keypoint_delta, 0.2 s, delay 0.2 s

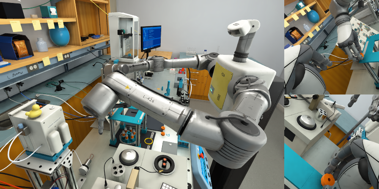R -163 486 711, -1 100 -2, -15 -3 -99, 18, tips 16 33 133, 26 68 135, 6 67 135, -11 47 60. L -168 380 506, -12 96 24, 44 26 -86, 104, tips 9 10 133, 25 -112 135, 6 -113 135, -11 -113 131. Base. Camera 731, 1 46 89, 100 -3 0

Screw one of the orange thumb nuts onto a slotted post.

R500504499498500486502501515t500520493i497488496m500491496r500499500 L500500500t500500500i500500500m500500500 B500500500
